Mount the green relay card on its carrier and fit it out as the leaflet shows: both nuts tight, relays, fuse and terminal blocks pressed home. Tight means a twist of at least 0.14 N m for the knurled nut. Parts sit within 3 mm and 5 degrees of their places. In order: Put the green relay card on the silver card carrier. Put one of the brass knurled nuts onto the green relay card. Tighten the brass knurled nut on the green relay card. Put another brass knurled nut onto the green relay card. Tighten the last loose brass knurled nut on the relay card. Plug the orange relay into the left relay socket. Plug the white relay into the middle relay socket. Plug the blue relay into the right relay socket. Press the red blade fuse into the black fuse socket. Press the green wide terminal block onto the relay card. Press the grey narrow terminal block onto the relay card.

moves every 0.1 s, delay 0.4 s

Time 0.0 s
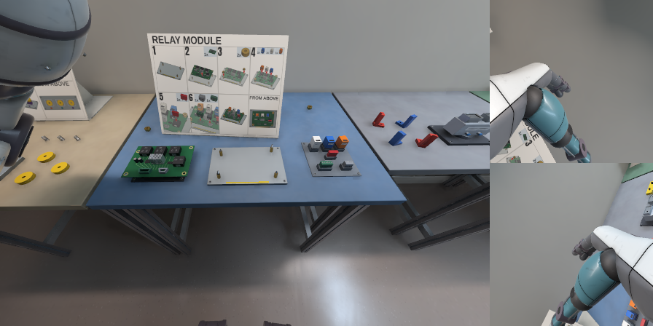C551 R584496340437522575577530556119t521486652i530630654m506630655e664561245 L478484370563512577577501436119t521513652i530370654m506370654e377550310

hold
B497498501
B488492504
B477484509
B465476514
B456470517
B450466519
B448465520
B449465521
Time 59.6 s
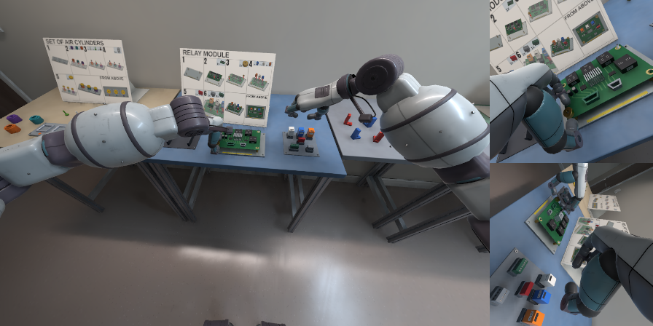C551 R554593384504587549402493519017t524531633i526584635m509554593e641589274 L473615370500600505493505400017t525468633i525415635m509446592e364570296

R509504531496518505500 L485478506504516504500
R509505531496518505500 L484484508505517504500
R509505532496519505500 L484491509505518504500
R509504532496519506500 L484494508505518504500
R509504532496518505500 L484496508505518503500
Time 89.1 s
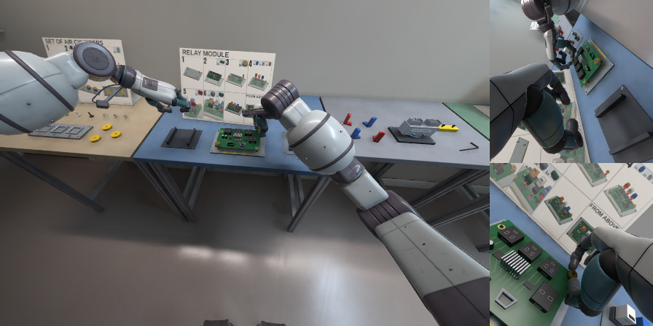C551 R516617390499600506489494599005t521540632i532577637m509555579e599612293 L434590391508587549400506505017t525468633i525415635m509446592e344552276

R499500500500496500500t502499501i497499500m500501507
R498500500500488500500i498498500m500501505
R498500501500482500500
R500500501500480500500
R500500501500480501500
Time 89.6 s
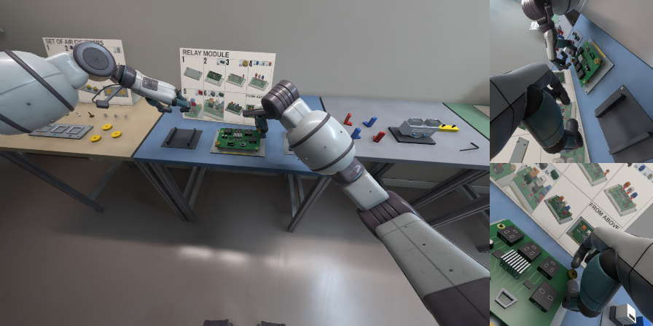C551 R516617390499600505488495599012t523535633i527582636m509554589e599612292 L434590391508587549400506505017t525468633i525415635m509446592e344552276

R500500501500480501500
R500500501500479501500
R500500501499479500500
R500500501499484500500m500500501
R499500500500492501500
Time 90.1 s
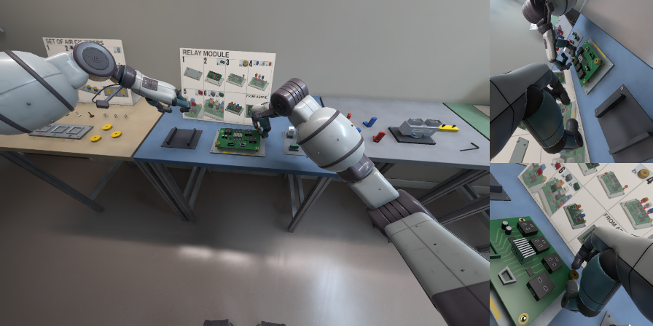C551 R515617390498600505453494588012t524535633i526581635m509554592e605609292 L434590391508587549400506505017t525468633i525415635m509446592e344552276

R500501499500497501500
hold
hold
Rt500501500i500498500
Rt500505500i500495500
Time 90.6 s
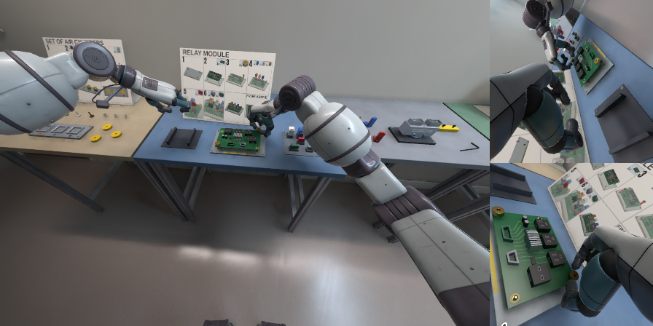C551 R515617390497600504437495578012t524535633i526581635m509554593e607607292 L434590391508587549400506505017t525468633i525415635m509446592e344552276

hold
Ri501495500
Ri500500499
R500500500
Rt501500498i501496498m500500499
Rt501506496i502490496m500500497
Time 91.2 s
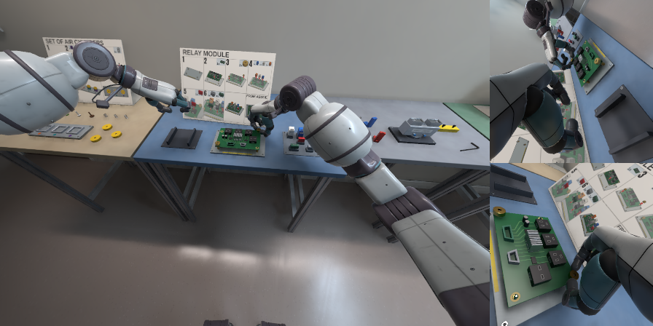C551 R515617390496600504437495577006t524540634i526578635m509554593e607607292 L434590391508587549400506505017t525468633i525415635m509446592e344552276

Rt502512494i503485494m500499496
Rt501513494i502485493m500499496
R500500499500502500500i502485493m500500496
R501500500500508500500t501514494m500500496
R502500500500515500500m500500496
R502500500500520500500m500500496
R503500500500521500500t503512495i503486493m500500496
